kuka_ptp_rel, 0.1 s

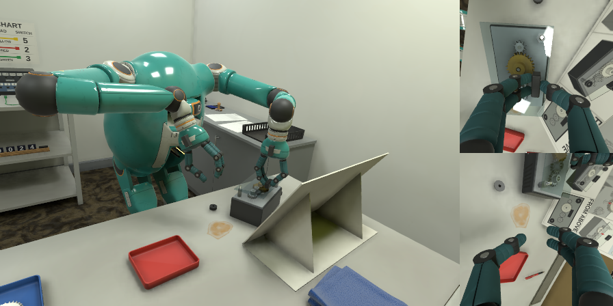R joints 81 80 -60 140 -120 71 -118, 450 -172 172, 50 19 -85, 77 35 53, 32, tips 0 -25 145, 12 24 147, -12 24 147. L joints 97 31 -64 77 -100 95 75, 540 18 124, -1 0 -100, 98 18 -1, 9, tips 0 13 145, 12 -13 146, -12 -13 146. Torso joints 431. Base. Camera 936 -712 519, -58 74 -35, 76 64 9

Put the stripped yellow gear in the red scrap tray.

R: PTP_REL {A1 0.06, A2 -0.17, A3 -0.02, A4 -0.02, A5 -0.04, A6 0.13, A7 0.09}
L: PTP_REL {A1 0.45, A2 0.16, A3 0.26, A4 0.12, A5 0.37, A6 0.49, A7 0.09}
L: GRIP(0.0)
